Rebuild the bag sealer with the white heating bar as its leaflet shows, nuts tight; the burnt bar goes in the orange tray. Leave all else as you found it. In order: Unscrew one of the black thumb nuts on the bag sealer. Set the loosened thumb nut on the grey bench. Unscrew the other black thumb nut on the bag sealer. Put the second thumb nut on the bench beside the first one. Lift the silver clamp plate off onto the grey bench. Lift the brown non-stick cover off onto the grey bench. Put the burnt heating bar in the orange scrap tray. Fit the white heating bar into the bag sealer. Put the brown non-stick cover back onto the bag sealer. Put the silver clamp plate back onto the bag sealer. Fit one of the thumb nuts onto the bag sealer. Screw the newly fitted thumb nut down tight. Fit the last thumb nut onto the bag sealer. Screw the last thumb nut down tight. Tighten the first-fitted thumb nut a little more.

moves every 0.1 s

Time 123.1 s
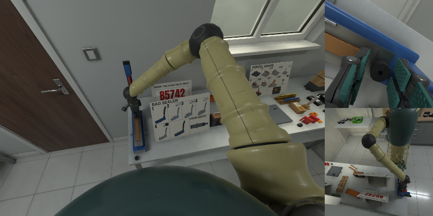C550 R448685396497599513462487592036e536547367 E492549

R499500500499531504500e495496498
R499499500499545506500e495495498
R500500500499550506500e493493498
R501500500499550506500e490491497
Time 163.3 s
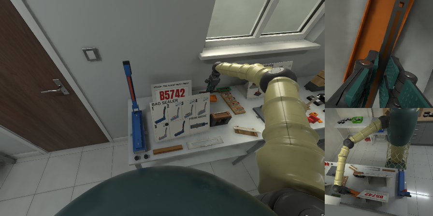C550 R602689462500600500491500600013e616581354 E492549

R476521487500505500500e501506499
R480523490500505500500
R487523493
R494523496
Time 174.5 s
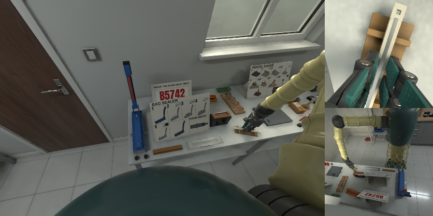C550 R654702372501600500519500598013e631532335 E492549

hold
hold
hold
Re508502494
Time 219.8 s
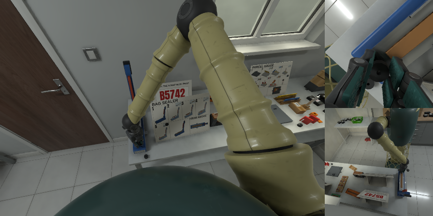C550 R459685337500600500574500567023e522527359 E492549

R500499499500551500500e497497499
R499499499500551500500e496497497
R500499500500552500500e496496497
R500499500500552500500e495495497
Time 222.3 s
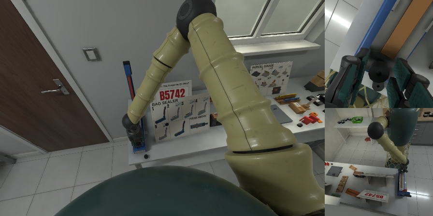C550 R458685338500600500587500550036e522528359 E492549

R500500500500448500500e503503502
R500500500500448500500e503503502
R500500500500448500500e503502501
R500500499500448500500e502502501
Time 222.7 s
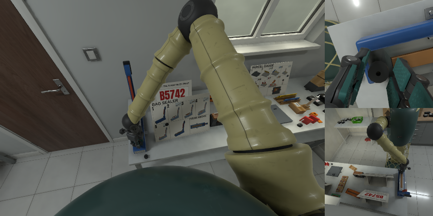C550 R458685338500600500526500597036e523529360 E492549

R500500499500448500500e502502501
R500500500500450500500e502501501
R500500500500450500500e502502501
R500499500500450500500e502501501
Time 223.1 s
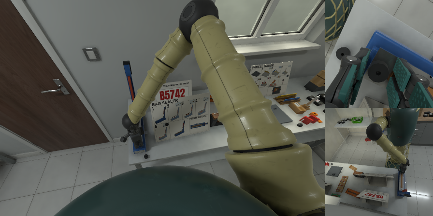C550 R458685338500600500460500592036e524529360 E492549

R500500500500450500500e502501501
R500500500500450500500e502501501
R500500500500450500500e502501501
R500500500500451501500e501500501
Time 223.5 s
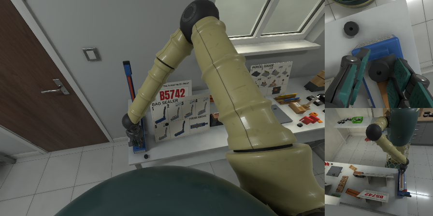C550 R459685338500600500405500531036e525530361 E492549

R499500500500451501500e501500501
R500500500500450500500e502501500
R500500500500450500500e502502500
R500499500500450500500e501501501
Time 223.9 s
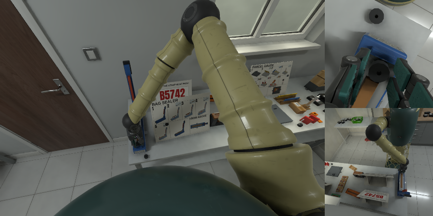C550 R459685338500600500410500457036e526530361 E492549

R499499500500450500500e501501501
R499500500500450500500e501502500
R500500500500451500500e501501500
R500500500500451500500e501500501
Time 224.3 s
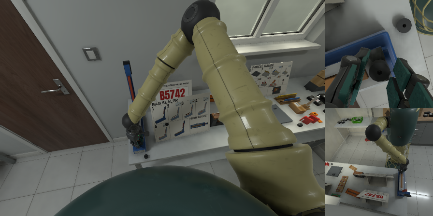C550 R458685338500600500463500407036e526531361 E492549

R500500499500450500500e501501501
R500500499500451500500e501501501
R500500500500466500500
R500500500500486500500
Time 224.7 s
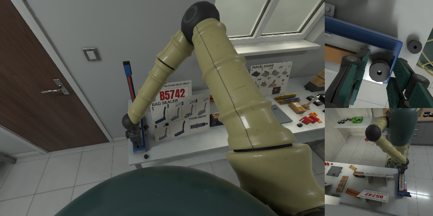C550 R458686338500600500521500402036e526531362 E492549

R500500500500497500500
R500500500500500500484
hold
hold
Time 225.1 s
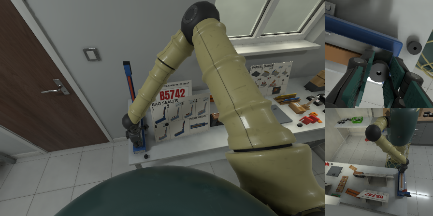C550 R458686338500600500522500402024e526531362 E492549

hold
hold
R500500500500500500494
hold
hold
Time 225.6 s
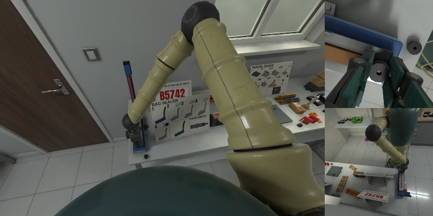C550 R459686338500600500522500402024e526531362 E492549

R500500500500521500500
R499500500500542500500e500500500
R499500500500549500500e501501500
R499500500500550500500
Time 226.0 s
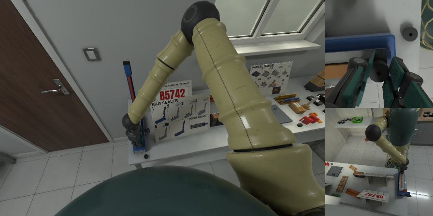C550 R458685338500600500473500404024e526531361 E492549

R499499500500549500500e498499499
R499499500500550500500
R499499500500550500500e500500500
R499499500500550500500
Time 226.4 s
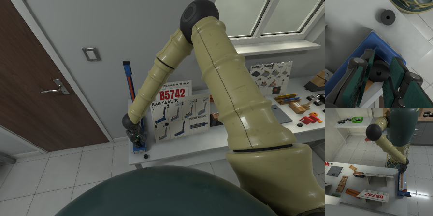C550 R459685338500600500414500449024e525530361 E492549

R499499500500549500500e500499500
R499499500500549500500e499499500
R499499500500550500500e500499499
R499499500500550500500e499499499
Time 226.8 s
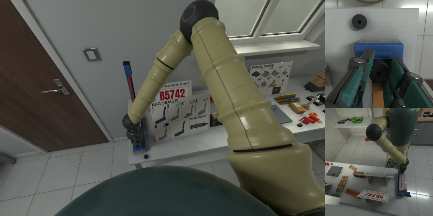C550 R458686338500600499402500521024e525530361 E492549

R499499500500550500500e499499499
R499499500500550500500e498498499
R499499500500550500500e499498499
R499499500500550500500e499498499
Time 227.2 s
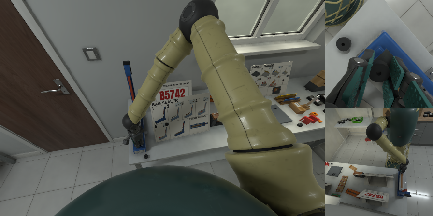C550 R459685338500600500436500576024e524530360 E492549

R499499500500549500500e498498499
R499499500500550499500e498498499
R499498500500552499500e498498499
R499498500500551500500e498497499
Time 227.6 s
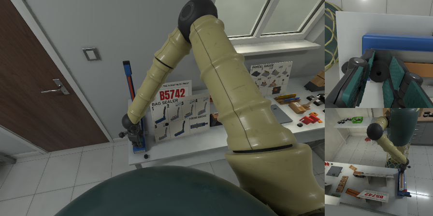C550 R459685337500600500515500599024e523529360 E492549

R499498500500551500500e498496498
R499499500500551500500e498497498
R499499500500551500500e498497498
R499499500500551500500e496496498
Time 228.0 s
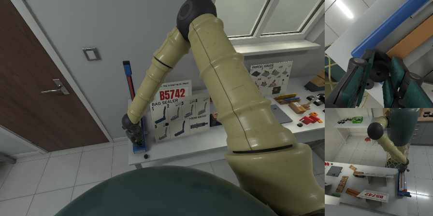C550 R458685337500600499580500560024e522528359 E492549

R499499500500551500500e496496497
R499498500500550500500e496496497
R499498500500551500500e495496497
R499499500500552500500e494495497
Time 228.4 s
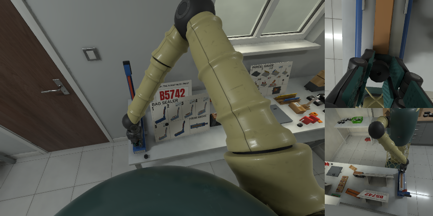C550 R458685337500600499600500498023e520526358 E492549

R499498500500552500500e494495496
R499498500500552499500e494494496
R499498500500539499500e495495496
R499498500500518500514e498497498
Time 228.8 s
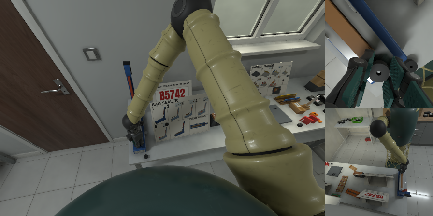C550 R459686337500600500567500426023e517525357 E492549

R499498500500504500512e500499499
Re500499500
hold
hold
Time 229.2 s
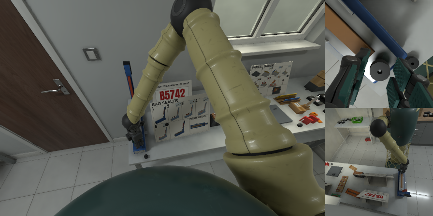C550 R458685338500600500565500424036e517524357 E492549

hold
hold
R500500500500479500500e503503502
R500500500500458500500e506505504
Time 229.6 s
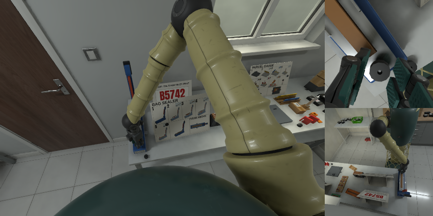C550 R458685338500600500574500432036e518525357 E492549

R500500500500450500500e507505504
R500500500500449500500e507505504
R500500499500448500500e506504503
R500500499500447501500e505503503
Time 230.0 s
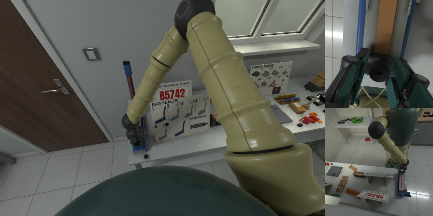C550 R458685337500600500599500512036e521527358 E492549

R500500500500448501500e505503503
R500500501500450500500e504503502
R500500500500450500500e504503502
R500499500500450500500e504503502
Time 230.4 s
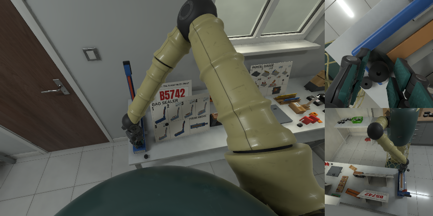C550 R458685338500600499563501578036e523528359 E492549

R500499500500450500500e503502501
R500500499500450500500e502503501
R500500499500449500500e502502501
R500500500500449500500e502502501
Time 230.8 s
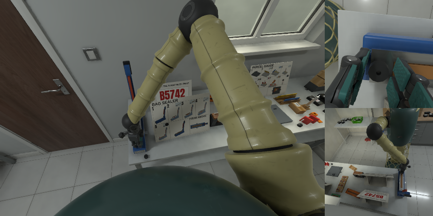C550 R458685337500600499491501600036e524529360 E492549

R499500500500449500500e502502501
R499500500500450500500e502502501
R500500500500450501500e502501501
R500500500500450501500e502501501
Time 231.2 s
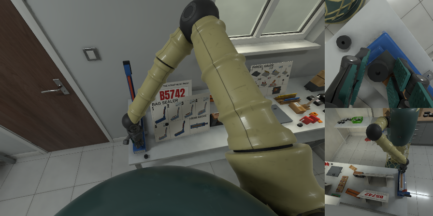C550 R458685338500600499425500566036e525530361 E492549

R500500500500451500500e501501501
R500500500500451500500e501502501
R500499500500450500500e502501501
R500500500500450500500e502501501
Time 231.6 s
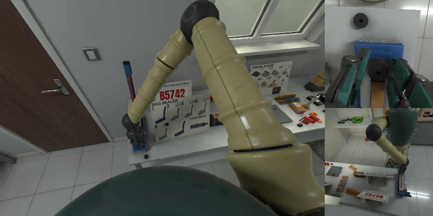C550 R458685338500600499400500506036e526531361 E492549

R500500500500450500500e501501500
R500500500500450501500e501500500
R500499500500450501500e502500501
R500499500500451500500e502501501
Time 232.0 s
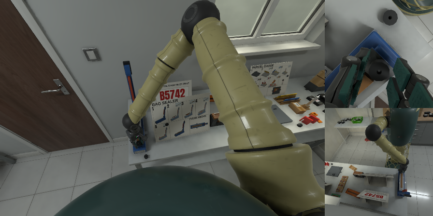C550 R458685338500600500429500429036e526531361 E492549

R500500500500451500500e501502501
R499501500500450500500e501502500
R499500500500451500500e500501500
R500500499500451500500e501501501
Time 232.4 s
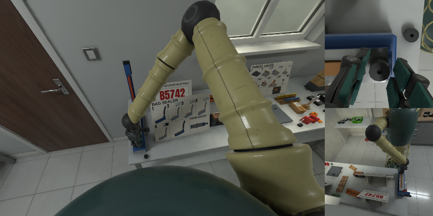C550 R458685338500600500496500400036e526531361 E492549

R500499500500461500500e501500501
R500501500500482500500e500501500
R500500500500496500500
hold
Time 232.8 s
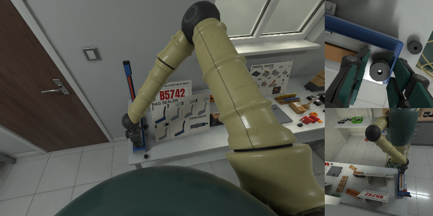C550 R458685338500600500522500402036e527531361 E492549

R500500499500500500484
hold
R500500500
hold
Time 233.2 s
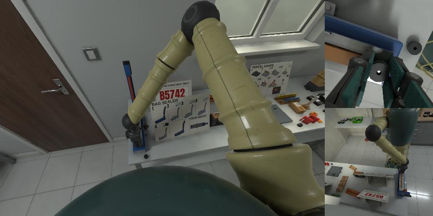C550 R458685338500600500522500403023e526531362 E492549

hold
R499499500500500500495
hold
hold
R499499500500521500500
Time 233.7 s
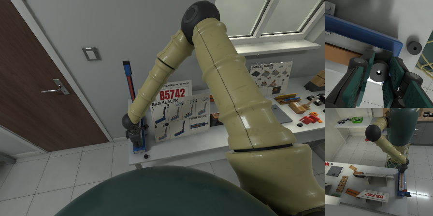C550 R458685337500600500522500403023e526531361 E492549

R499499500500542500500e500499500
R499499500500549500500e502500501
R499499500500550500500
R499499500500550500500e499499499
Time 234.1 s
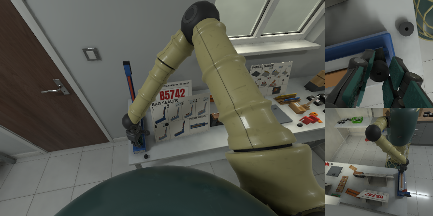C550 R458686337500600500464500407023e526531361 E492549

R499499500500550500500e501500500
R499499500500550500500e500500500
R499499500500550500500e499499499
R499499500500550500500e499498499
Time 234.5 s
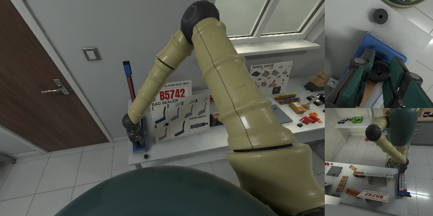C550 R458685338500600499406500465023e526531361 E492549

R499499500500550500500e499498499
R499499500500550500500e499498499
R499499500500549500500e499499499
R499498500500550500500e499499500
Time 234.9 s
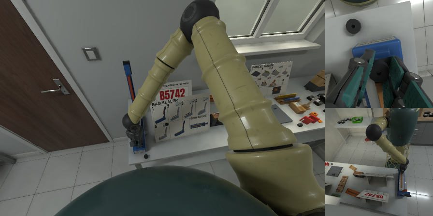C550 R458685338500600499405500530023e525530361 E492549

R499499500500550499500e498499500
R499499500500549499500e498498499
R499499500500549500500e499498499
R499499500500550500500e499498499
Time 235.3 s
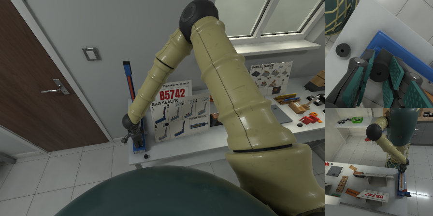C550 R459686338500600499459500591023e525530361 E492549

R499499500500551500500e498498499
R499499500500551500500e498498499
R499499500500551500500e498498499
R499499500500551500500e498498498
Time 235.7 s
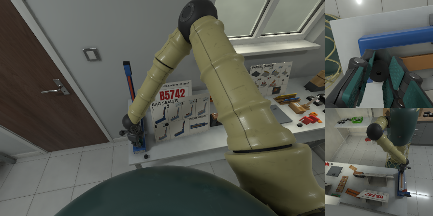C550 R458686337500600500525500597023e523529360 E492549

R499499500500550500500e498498498
R499499500500550500500e498498499
R499499500500550500500e497497499
R499499500500551500500e497497498
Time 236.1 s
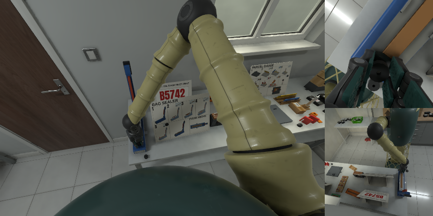C550 R458686337500600500589500545023e522529360 E492549

R499498500500552499500e497496497
R499498500500552499500e496496497
R499498500500552500500e495495497
R499498500500552500500e495494497
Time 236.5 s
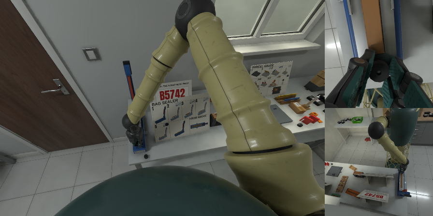C550 R458686337500600500595500468023e521527358 E492549

R499498500500552500500e495494496
R499498500500538500500e496495497
R499498500500517500515e499497499
R499498500500504500513
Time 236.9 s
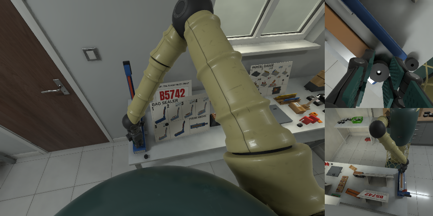C550 R458686338500600500565500424024e519526357 E492549

hold
hold
hold
hold
R501500500500478500500
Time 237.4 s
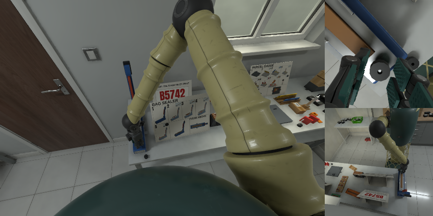C550 R458685338500600500565500424036e519526357 E492549

R500500500500457500500e505504503
R500500500500449500500e507506504
R500500500500448500500e506505503
R500500500500448500500e505503503
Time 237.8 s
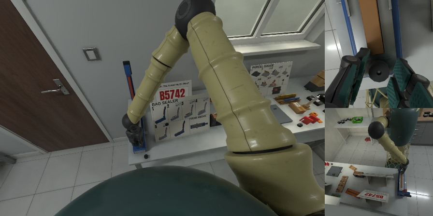C550 R458685338500600500599500484036e521527359 E492549

R499500500500448500500e504503503
R499500500500449500500e504503502
R500500500500449500500e504503502
R501500500500449500500e504502502
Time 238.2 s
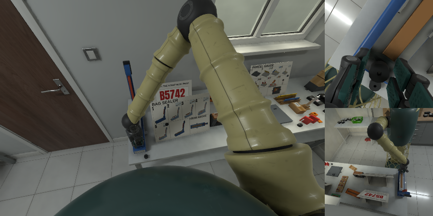C550 R458685338500600500581500558036e523529360 E492549

R500499500500448501500e503501501
R500500499500448500500e503502501
R500500499500448500500e502502501
R500500500500448500500e502502501
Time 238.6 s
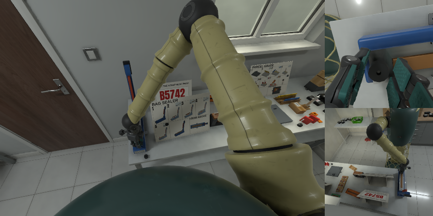C550 R458685338500600500516500599036e524529360 E492549

R500500500500449500500e501501501
R499500500500449500500e501502501
R499500500500448500500e501501501
R500500500500448500500e502501501
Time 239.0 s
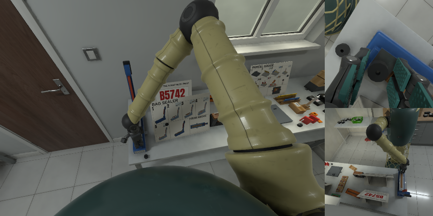C550 R458685338500600500442501582036e525530361 E492549

R500499500500448501500e502500501
R500499500500448501500e502500501
R500500500500449500500e501501500
R500500500500449500500e501502500
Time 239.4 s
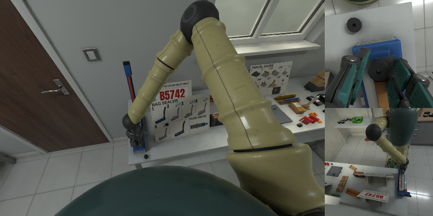C549 R458686338500600500401500517036e525531361 E492549

R499499500500448500500e501501500
R499499500500449500500e501501501
R500500499500449500500e501502501
R500500500500450500500e501501501
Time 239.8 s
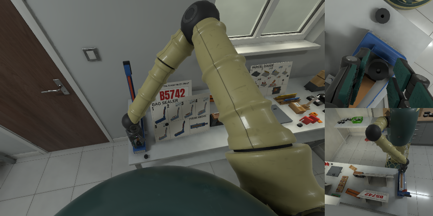C550 R458685338500600500418500443036e526531361 E492549

R500501500500465500500
hold
R500500500500498500500
R500499499500500500484
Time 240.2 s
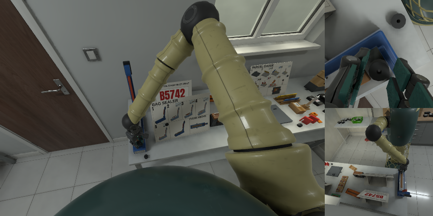C550 R458686338501600500439500421036e526531361 E492549

hold
R500500500
hold
R499500500500500500495
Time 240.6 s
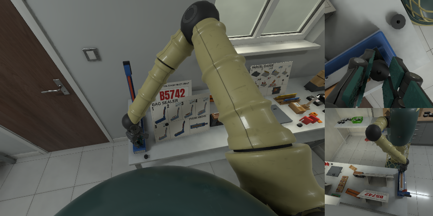C550 R458685338501600500439500421023e526531361 E492549

hold
hold
R499500500500522501500
R499500500500544501500e501500500
